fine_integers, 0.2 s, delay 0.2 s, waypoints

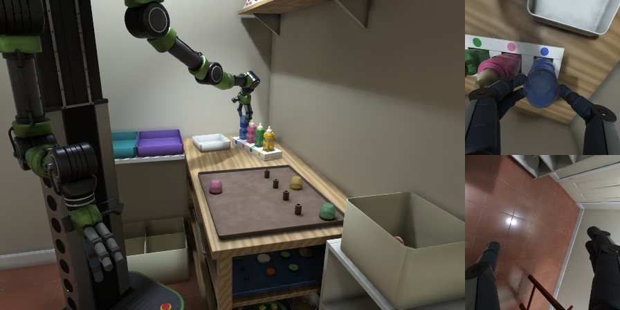R 471 -319 907, 66 -17 -73, 71 -18 68, 126, tips 0 -75 146, 12 74 147, -12 74 147. L 83 914 958, 2 1 -100, -89 46 -1, 44, tips 0 30 145, 12 -31 147, -12 -30 147. Base. Camera 994 -642 1350, -51 80 -32, 84 54 0
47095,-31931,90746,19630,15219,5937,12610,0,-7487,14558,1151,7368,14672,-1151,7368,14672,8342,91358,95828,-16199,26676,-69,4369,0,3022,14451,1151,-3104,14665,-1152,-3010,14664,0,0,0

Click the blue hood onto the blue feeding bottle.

47107,-31951,90735,19629,15219,5937,12610,0,-7483,14560,1152,7360,14675,-1151,7360,14675,8366,91317,95603,-16211,26646,-101,2931,0,1583,14048,1152,-1807,14368,-1151,-1926,14361,14,41,-10
